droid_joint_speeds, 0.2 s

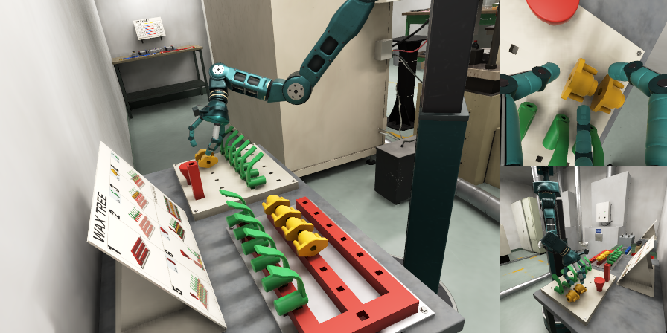R joints -10 31 79 48 -109 60, 565 195 953, 33 30 -89, 72 -69 3, 63, tips 0 -39 153, 35 20 152, -35 20 153. Torso joints 746. Base. Camera -58 1035 1369, 43 -78 -44, -90 -43 -13

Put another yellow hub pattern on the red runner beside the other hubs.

[0.11, 0.08, -0.21, 0.01, 0.02, -0.20, 0.57, 0.000, 0.000, 0.000, 0.000, 0.000, 0.000, 0.000, 0.000, 0.000, 0.000, 0.000, 0.000, 0.00]
